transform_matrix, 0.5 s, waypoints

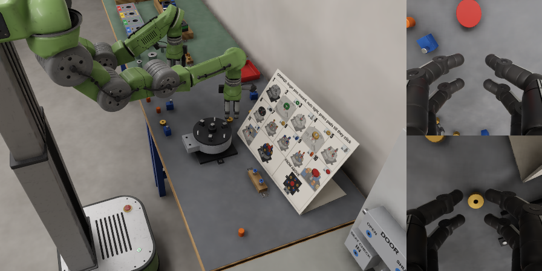R 629 -46 47, 0 0 -100, -37 -93 0, 26, tips 18 -21 147, 18 21 147, -18 21 147, -18 -21 147. L 482 196 119, 0 0 -100, 55 83 0, 25, tips 19 21 147, 18 -20 146, -18 -21 147, -18 21 146. Base. Camera 135 -1057 1012, 25 67 -70, 94 -35 -1
right matrix: 0.930 -0.368 -0.001 0.629 -0.368 -0.930 -0.004 -0.046 0.001 0.004 -1.000 0.047; gripper: 0.026; thumb: 0.018 -0.021 0.147; index: 0.018 0.021 0.147; middle: -0.018 0.021 0.147; ring: -0.018 -0.021 0.147
left matrix: -0.833 0.554 0.004 0.482 0.554 0.833 0.000 0.196 -0.003 0.002 -1.000 0.119; gripper: 0.025; thumb: 0.019 0.021 0.147; index: 0.018 -0.020 0.146; middle: -0.018 -0.021 0.147; ring: -0.018 0.021 0.146
base: 0.000 0.000 0.000

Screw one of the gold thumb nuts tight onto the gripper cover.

right matrix: 0.930 -0.368 -0.002 0.620 -0.368 -0.930 -0.004 -0.047 0.000 0.004 -1.000 0.017; index: 0.018 0.021 0.146; ring: -0.018 -0.021 0.146
left index: 0.018 -0.021 0.146; middle: -0.018 -0.021 0.146
base: -0.001 0.000 0.000
